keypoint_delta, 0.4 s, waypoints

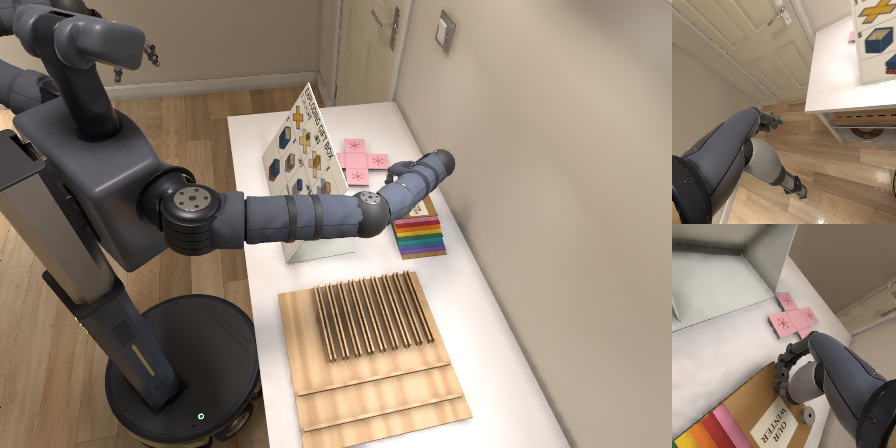R 233 942 884, 0 100 0, -57 0 82, 15, tips 15 29 124, 24 56 125, 7 62 126, -10 43 56, -22 41 51. L -501 720 1096, 0 100 0, -66 0 -75, 96, tips 15 12 123, 21 -106 124, 4 -106 125, -13 -107 122, -28 -104 102. Base. Camera 1002, 5 78 63, 100 -6 0

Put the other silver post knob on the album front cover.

R500500501486501510512501490t501513496i499500500m499490495r500500500l500500500 L500500500 B500500500
